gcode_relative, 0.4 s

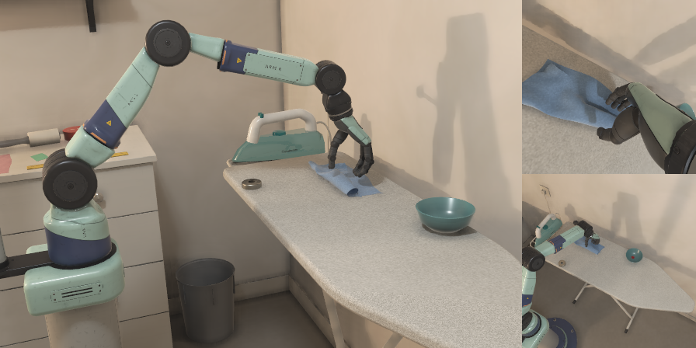R 679 -71 930, -31 7 -95, 93 -20 -31, 50, tips 15 14 125, 21 80 126, 4 79 125, -13 80 122, -28 82 110. Camera 36 -1408 1418, 28 90 -32, 95 -32 -5

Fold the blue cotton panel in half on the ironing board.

G91 G1 X-1.1 Y4.3 Z-16.4 A0.1 B0.3 C-0.3 S50.1
